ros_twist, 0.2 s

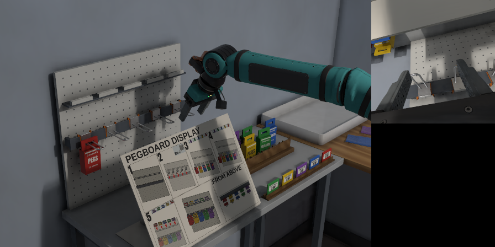R 755 195 1082, 51 8 -86, -16 99 0, 72. Camera -416 1041 1672, 75 -53 -40, -57 -82 0

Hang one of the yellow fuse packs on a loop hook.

twist: {linear: {x: -0.008, y: -0.240, z: -0.034}, angular: {x: 0.00, y: 0.02, z: 0.01}}
gripper: {position: 0.072}
